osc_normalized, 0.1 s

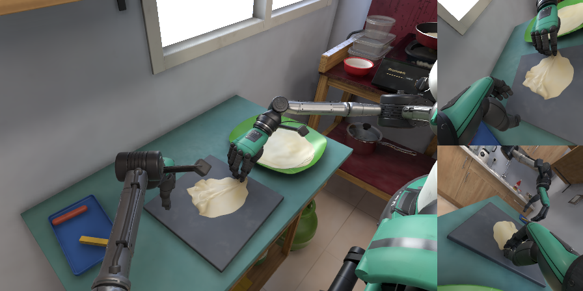R 472 -45 30, 0 37 -93, 0 93 37, 0, tips 15 40 124, 21 53 126, 4 52 125, -13 47 121, -28 49 109. L 529 169 93, 0 0 -100, -71 71 1, 48, tips 15 -16 124, 21 -79 126, 4 -79 125, -12 -81 122, -28 -83 109. Base. Camera 150 411 611, 51 -57 -65, -74 -67 0

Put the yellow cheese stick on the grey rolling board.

[0.000, 0.000, 0.000, 0.000, 0.000, 0.000, 1.00, 0.000, 0.000, 0.000, 0.000, 0.000, 0.000, 0.000, 0.000, 0.000, 0.000, 0.000, 0.000, 0.000, 0.000, 0.000, 0.015, 0.039, 0.000, 0.000, 0.001, -0.008, -0.03, 0.000, -0.010, 0.001, 0.000, 0.000, 0.000, 0.000, 0.000, 0.000, 0.000, 0.007, 0.000, 0.000, 0.007, 0.000, 0.000, 0.000, 0.000]
